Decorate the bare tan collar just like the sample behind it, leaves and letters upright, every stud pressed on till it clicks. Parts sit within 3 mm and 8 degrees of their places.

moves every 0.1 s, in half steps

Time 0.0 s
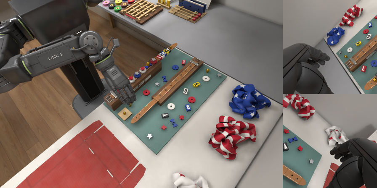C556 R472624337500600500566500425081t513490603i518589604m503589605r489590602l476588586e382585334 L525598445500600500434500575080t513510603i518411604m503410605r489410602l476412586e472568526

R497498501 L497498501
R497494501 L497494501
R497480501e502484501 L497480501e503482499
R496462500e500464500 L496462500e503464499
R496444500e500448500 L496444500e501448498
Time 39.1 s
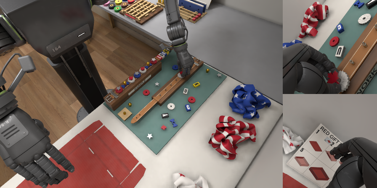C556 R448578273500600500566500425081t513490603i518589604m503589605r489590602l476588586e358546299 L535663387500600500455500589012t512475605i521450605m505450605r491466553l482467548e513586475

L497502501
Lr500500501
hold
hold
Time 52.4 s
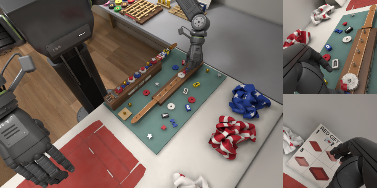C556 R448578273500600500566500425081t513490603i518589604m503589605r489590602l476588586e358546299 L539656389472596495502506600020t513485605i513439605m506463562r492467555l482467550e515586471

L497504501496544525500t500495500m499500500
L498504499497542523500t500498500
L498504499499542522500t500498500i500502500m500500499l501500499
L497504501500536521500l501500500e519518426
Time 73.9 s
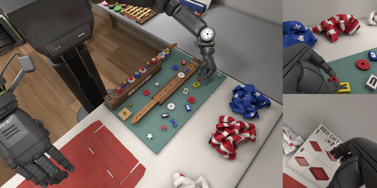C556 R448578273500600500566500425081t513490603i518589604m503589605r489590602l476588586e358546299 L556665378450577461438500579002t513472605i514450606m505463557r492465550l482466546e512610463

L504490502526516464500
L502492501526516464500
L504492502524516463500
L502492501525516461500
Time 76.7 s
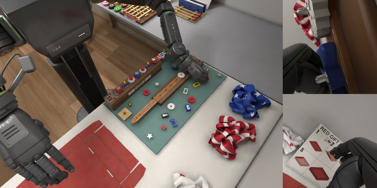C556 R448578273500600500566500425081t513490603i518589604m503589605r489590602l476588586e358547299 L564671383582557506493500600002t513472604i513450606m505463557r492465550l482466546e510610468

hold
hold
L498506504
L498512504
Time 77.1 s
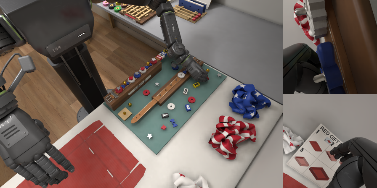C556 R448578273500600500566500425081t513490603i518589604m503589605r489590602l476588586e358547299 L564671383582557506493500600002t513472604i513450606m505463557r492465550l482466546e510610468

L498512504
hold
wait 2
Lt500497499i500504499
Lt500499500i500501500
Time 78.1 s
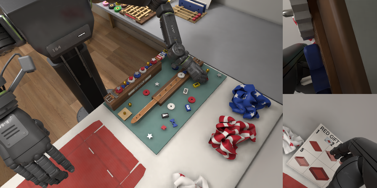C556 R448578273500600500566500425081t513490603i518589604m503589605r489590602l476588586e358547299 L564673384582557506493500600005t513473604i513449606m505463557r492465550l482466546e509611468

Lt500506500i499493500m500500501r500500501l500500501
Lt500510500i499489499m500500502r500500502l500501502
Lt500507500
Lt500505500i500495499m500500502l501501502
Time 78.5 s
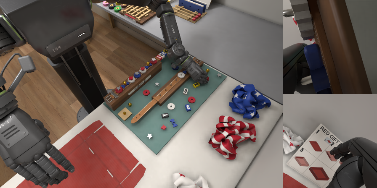C556 R448578273500600500566500425081t513490603i518589604m503589605r489590602l476588586e358547299 L564673384582557506493500600018t512482604i512439605m505463559r492465552l482467547e509611468

Li500499500m500500502r500500502l500500501
Lm500500503l500500501
L500494500l500500502
L500478500499500502500r500500501
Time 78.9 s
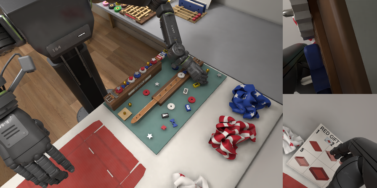C556 R448578273500600500566500425081t513490603i518589604m503589605r489590602l476588586e358547299 L564673384582557506493500600020t512483604i512438605m505463561r492465554l482467549e509611468

L500460500500500504500
L502454501501500516500r500501501
L504460502498500529500
L506470501497500539500
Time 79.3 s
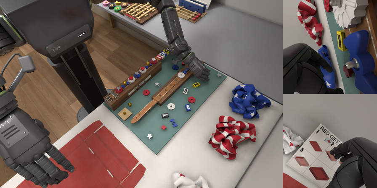C556 R448578273500600500566500425081t513490603i518589604m503589605r489590602l476588586e358547299 L564667384577564506493499600020t512483604i512438605m505463562r492466555l482467550e511606469

L506476501497500544500
L508480502497500544500
L508482502497500544500
L507484499496500546500
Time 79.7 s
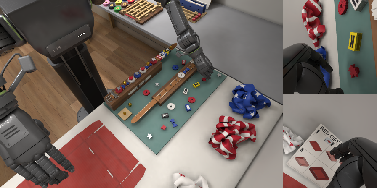C556 R448578273500600500566500425081t513490603i518589604m503589605r489590602l476588586e358547299 L565664384559581505493499600020t512483604i512438605m505463562r492466555l482467550e514599469

L507484499496500546500
L507486499496500546500
L507488499496498546500
L507490499496500546500
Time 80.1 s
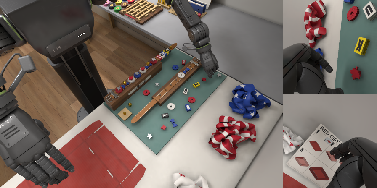C556 R448578273500600500566500425081t513490603i518589604m503589605r489590602l476588586e358547299 L566663384535593503493499600020t512483604i512438605m505463562r492466555l482467550e516596466

L507490499497500544500
L507490499496500541500e509508466
L505492498497500539500e508508464
L504494500497500532500
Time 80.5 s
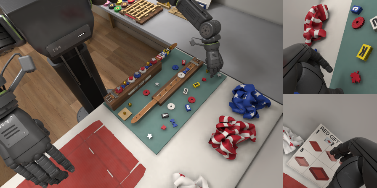C556 R448578273500600500566500425081t513490603i518589604m503589605r489590602l476588586e358546299 L567662384511599501493500600020t512483604i512438605m505463562r492466555l482467550e517597461

L503494499499500524500
hold
L497496501499500506500
hold
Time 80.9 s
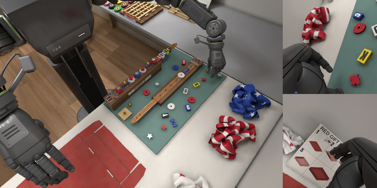C556 R448578273500600500566500425081t513490603i518589604m503589605r489590602l476588586e358547299 L568661383500600500493500600020t512483604i512438605m505463562r492466555l482467550e518598458

hold
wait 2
Lt500501500i500499500m500500501
Lt500506501i501492501m499499508
Lt500516501i503483501m498489528
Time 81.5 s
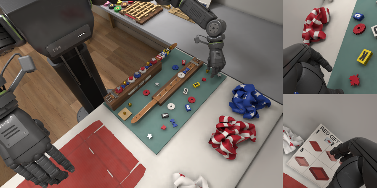C556 R448578273500600500566500425081t513490603i518589604m503589605r489590602l476588586e358547299 L567661384500600500493500600025t512486605i513433606m505463567r492466555l482467550e518598458

Lt500523500i506478500m498466540
Lt500521498i503482498m500454534
Li505489498m501458516
Lm502475503
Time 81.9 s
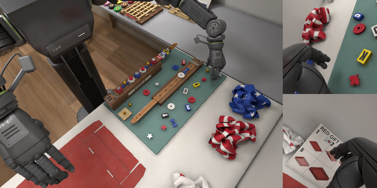C556 R448578273500600500566500425081t513490603i518589604m503589605r489590602l476588586e358546299 L567661384500600500493500600080t512509604i518413605m504417606r492466555l482467550e518598458

Lm501489499
hold
hold
L493488501500496500500t500491501i500504501m500505500
L487478500500494500500t500486501i500510501m500511500
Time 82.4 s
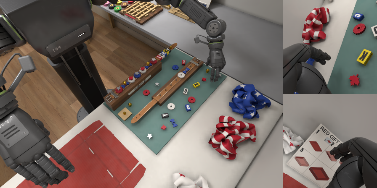C556 R448578273500600500566500425081t513490603i518589604m503589605r489590602l476588586e358547299 L567661384500600500492500600080t512509604i520412605m505411605r492466555l482467550e518598458

L476480499500486500500t500485501i500512501m500513500
L468490497500482500500t500488500i500511500m500512500
L471508496500484500500t500487500i500510500m500512500
L480518496500490500500t500493500i500511500m500512500
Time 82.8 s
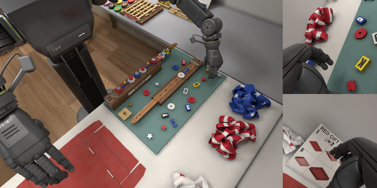C556 R448578273500600500566500425081t513490603i518589604m503589605r489590602l476588586e358546299 L563659383500600500484500599052t512491605i520426606m505427605r492466555l482467550e517596463

L489518499t500493500i500511500m500510500
Lt500495500i500500499m500501500
Lt501490499i500500499m500501500r500500498l500500498
Lt500499500i500503500m500502500r500500501l501500500
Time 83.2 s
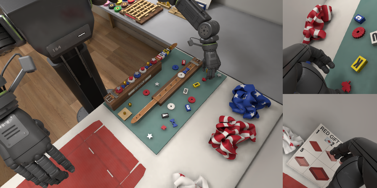C556 R448579273500600500566500425081t513490603i518589604m503589605r489590602l476588586e358547299 L562662383500600500482500598037t512483604i520433605m505434605r492466555l482467550e517596463

Lt500499500i500505500r499500500l501500500
Lt500503500i500501500m500502500r500500501l500500501
L497506501t500502500i500501500
L499524502
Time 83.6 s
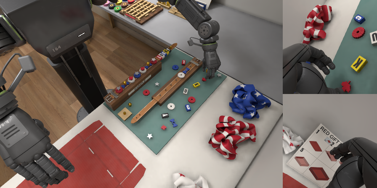C556 R448578273500600500566500425081t513490603i518589604m503589605r489590602l476588586e358546299 L562662383500600500482500598034t513483604i520436605m505437605r492466555l482467550e517596463

L499540502
L499548502
L499546502
L499538502
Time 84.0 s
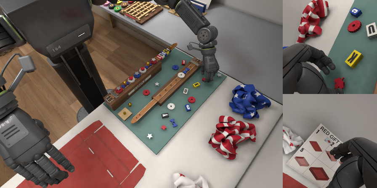C556 R448578273500600500566500425081t513490603i518589604m503589605r489590602l476588586e358547299 L562669383500600500482500598034t513484604i520437605m505437605r492466555l482467550e517600461

L497526501
hold
hold
hold
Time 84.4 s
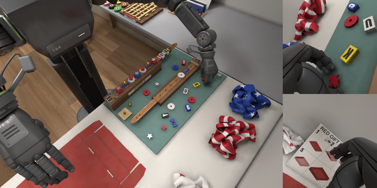C556 R448578273500600500566500425081t513490603i518589604m503589605r489590602l476588586e358546299 L562673383500600500482500598034t513484604i520437605m505437605r492466555l482467550e516601460

hold
Lt500496500i500505500m500505500
hold
Lt500496500i500505500
Lt500496500i500505500m500505500
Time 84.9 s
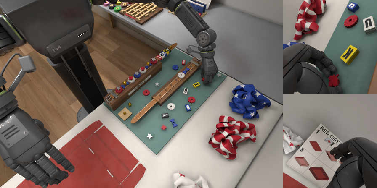C556 R448578273500600500566500425081t513490603i518589604m503589605r489590602l476588586e358547299 L562673383500600500482500598025t513480604i520442605m505442605r492466555l482467550e516601460

Lt500496500i500505500m500505500
Lt500496500i500505500
Lt500496500i500505500m500505500
Lt500501500i500505500m501500500
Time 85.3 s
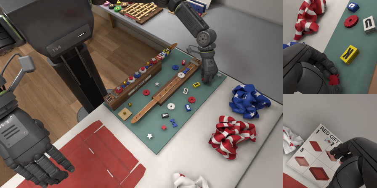C556 R448578273500600500566500425081t513490603i518589604m503589605r489590602l476588586e358546299 L562673383500600500482500598018t513478605i520448606m505446606r492466555l482467550e516601460

hold
Lt500494498i499501499m500503498
Lt501489498i499501499m500504499r500500498l500500498
Lt501492498i500500499m500503499l501500498
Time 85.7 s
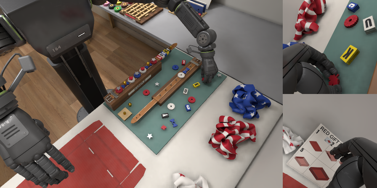C556 R448578273500600500566500425081t513490603i518589604m503589605r489590602l476588586e358547299 L562673383500600500482500598017t513477604i520448605m505445605r492466554l482467549e516601460

Lt501494499i500502499r500500497
Lt500496499m500504499l501500498
L497494501t500495499r500500498
L497474501500502500500
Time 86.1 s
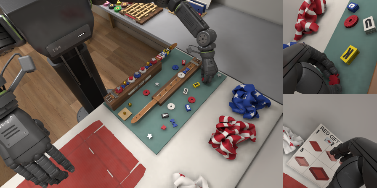C556 R448578273500600500566500425081t513490603i518589604m503589605r489590602l476588586e358547299 L562672383500600500482500598017t513477604i520448605m506446606r492466552l483467547e516601460

L493450501500506500500r499499498l500499499
L483432502500520500500
L470428505500532500500t500494499l500499499
L464440508500544500500t500493499i499503500
